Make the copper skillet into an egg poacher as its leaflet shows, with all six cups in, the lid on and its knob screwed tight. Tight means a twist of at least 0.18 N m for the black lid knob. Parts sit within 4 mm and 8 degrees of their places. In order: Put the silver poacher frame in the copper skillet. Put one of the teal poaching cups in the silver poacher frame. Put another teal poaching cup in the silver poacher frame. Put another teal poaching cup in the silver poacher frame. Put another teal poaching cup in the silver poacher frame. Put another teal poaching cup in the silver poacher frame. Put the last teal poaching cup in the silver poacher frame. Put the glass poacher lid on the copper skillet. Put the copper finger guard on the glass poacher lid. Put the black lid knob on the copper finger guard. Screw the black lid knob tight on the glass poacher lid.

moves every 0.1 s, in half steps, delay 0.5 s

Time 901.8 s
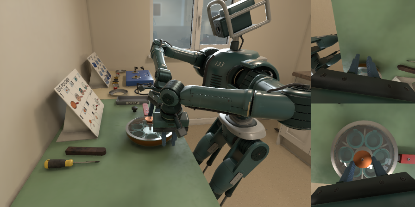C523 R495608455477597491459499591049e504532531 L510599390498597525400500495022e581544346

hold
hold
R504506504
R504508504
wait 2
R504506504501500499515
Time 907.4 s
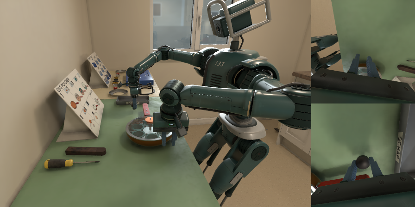C523 R466620524501600501484499599037e514545578 L510599390498597525400500495022e581544346

R501496496
R506480481500496500500
R516458460500490500500
R525436436500486500500e491464472
R530422418500484500500e487456461
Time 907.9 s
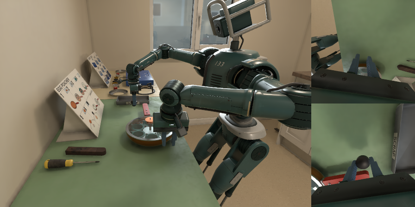C523 R466616524501600501484499599037e515543578 L510599390498597525400500495022e581544346

R541430401500480500500e483460448
R549446389500480500500e478466433
R551466381500480500500e475474422
R550480377500480500500e474482410
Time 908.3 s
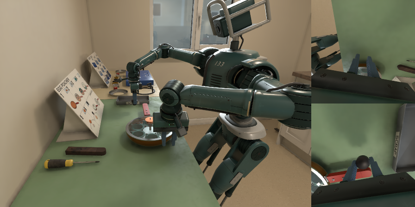C523 R468612520501600501481499598037e514541577 L510599390499597525400500495022e581544346

R550488380499480499500e479488406
R551492384499482499500e486492407
R547502391497484500500e488500407
R541514401499486501500e493506411
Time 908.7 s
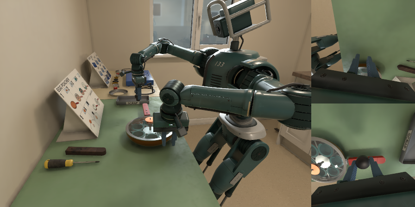C523 R476597499500600501467499594037e510532565 L510599390498597525400500495022e581544346

R530520424499490501500
R518520451
R508512477
R501506493
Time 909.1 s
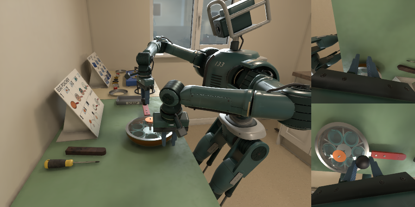C523 R488593473501600501454499589037e506528544 L510599390499597525400500495022e581544346

hold
hold
hold
hold
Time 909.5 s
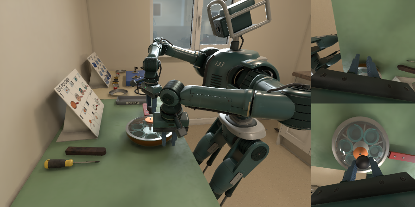C523 R494597456500600501447499585037e505530529 L510599390498597525400500495022e581544346

hold
R499498501
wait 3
R497506497
R496514496
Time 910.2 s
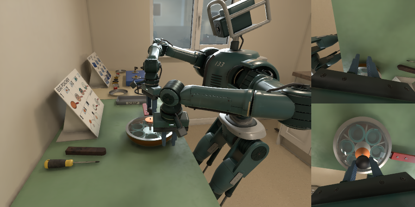C523 R495598455500600501447499585037e505531528 L510599390498597525400500495022e581544346

R496520499
R497524500
R499520499
R500514500
hold
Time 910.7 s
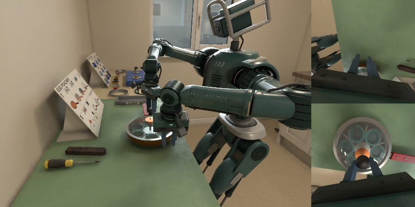C523 R494599455500600501447499585037e504531528 L511599390498597525400500495022e581544346

R500504503
hold
hold
R500504500500548500500 L492504529517492505500
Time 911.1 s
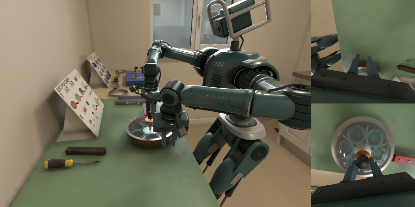C523 R494603454500600500447500585037e504533527 L511599390498597525400500495022e581544346

R501504499500596500500e507480490 L484508564536484512500
R501504496500614500500 L477510604557476515500
R501506496500616500500 L472512633574472517500
R498506496500616500500 L469510633577474514500
R498506496500616500500 L470510614567478511500
R497506494500616500500e509480484 L477516580541486506500e470518505
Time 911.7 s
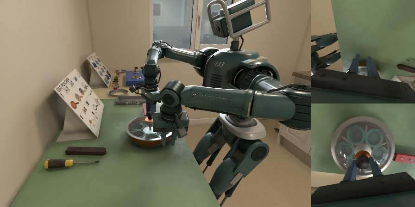C523 R494603454500600500459500591037e504533527 L510599393496595530400499493022e581545346

R497506494500616500500 L486522547519492504500e472510507
R496508496500616500500 L492528529e473506505
R496508496500616500500 L495530520503500500500e479508508
R494508497500616500500 L496526510
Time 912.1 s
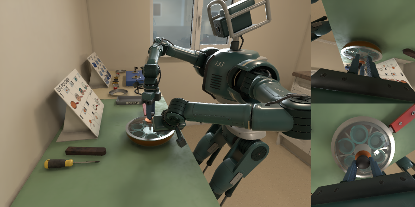C523 R494603453500600501543499590037e506529525 L504602418478569569404496473022e582551345

R496508499500614500500 L499522501
R494508500500616500500e514476485 L499514499
R496506502500616500500e516472482 L499508499
R496508502500616500500 L499508499
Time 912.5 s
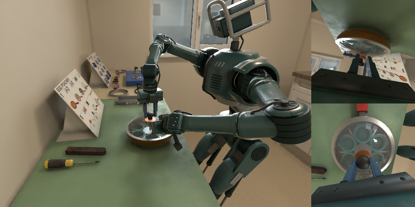C523 R493603452501600500597499525037e508525522 L501607431471554579406499466022e575553347

R496508504500616500500
R496508504500616500500
R497508506500616500500e512486493
R497508506500616500500e507492498
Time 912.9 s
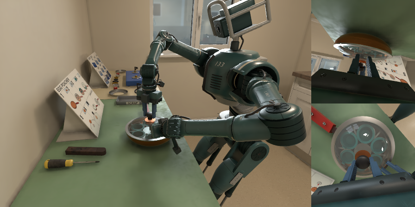C523 R492603452501600500582499443037e510520519 L501611432471553579406500466022e573555347

R499508507500614500500e503494503
R499506507500616500500e501496501
R500506506500616500500e500498503
R503506506500616500500
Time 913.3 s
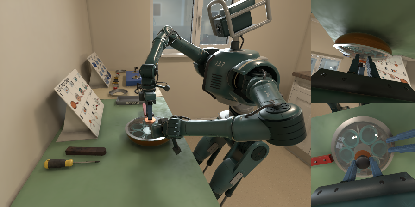C523 R492603452500600499509499400037e514514516 L501611432471553580406500466022e573555347

R503508506500612500500
R503506503501598501500
R503506503503586500500
R503506503501574499500e542472458
